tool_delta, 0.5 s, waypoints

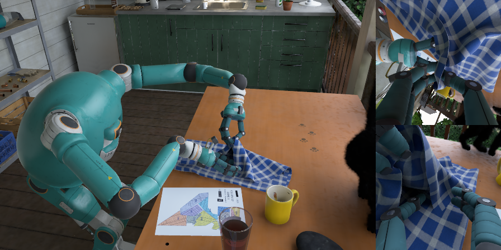R 140 753 976, 88 47 5, 13 -14 -98, 50, tips 0 -34 146, 12 33 146, -12 33 146. L 138 677 1030, -16 74 -66, 86 43 28, 0, tips 0 7 141, 12 -10 144, -12 -7 144. Camera 783, -2 50 86, 100 4 0

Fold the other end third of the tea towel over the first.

R508515518501504498490t500503501i500497500m500497500 L499499500t500480488i500518491m500515492
